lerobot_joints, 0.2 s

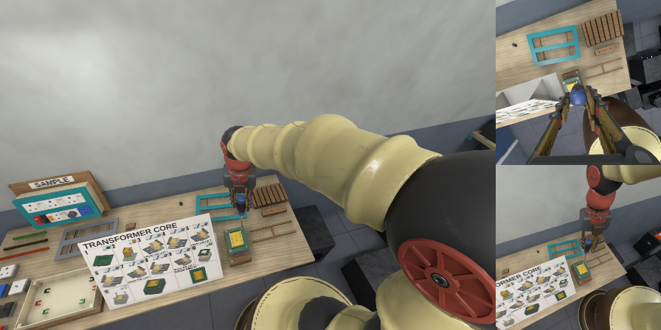R joints -16 -12 24 115 0 54 -150, 413 113 1070, 0 0 -100, -23 -97 0, 31. Torso joints 195. Base. Camera 51 175 1684, 64 -15 -75, -22 -97 0
{"j1.pos": -16.5, "j2.pos": -12.5, "j3.pos": 23.6, "j4.pos": 114.5, "j5.pos": -0.2, "j6.pos": 54.1, "j7.pos": -150.0, "grip.pos": 23, "t1.pos": 195.4, "forward.pos": 0.0, "left.pos": 0.0, "turn_left.pos": 0.0}

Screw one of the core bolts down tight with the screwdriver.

{"j1.pos": -16.5, "j2.pos": -12.5, "j3.pos": 23.6, "j4.pos": 114.6, "j5.pos": -0.2, "j6.pos": 54.1, "j7.pos": -149.9, "grip.pos": 19, "t1.pos": 195.4, "forward.pos": 0.1, "left.pos": -0.2, "turn_left.pos": 0.0}
